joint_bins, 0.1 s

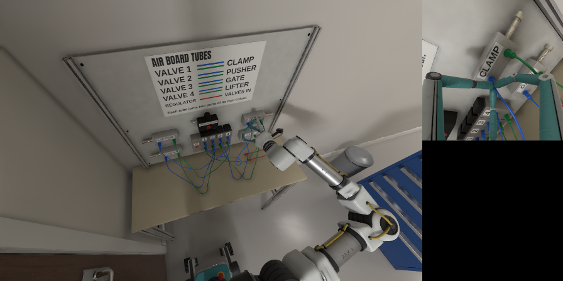R joints 132 84 -99 116 -123 49 45, 702 -379 250, 95 -1 -31, -31 0 -95, 4, tips 0 -5 164, 8 6 166, -8 6 166. Torso joints 203. Base. Head -16 53. Camera 213 -31 864, 57 -16 -80, -28 -96 -1

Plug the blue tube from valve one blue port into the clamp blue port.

128 129 128 129 128 129 128 0 128 122 132 134 132 132 121 131 132 128 128 128 128 128 128
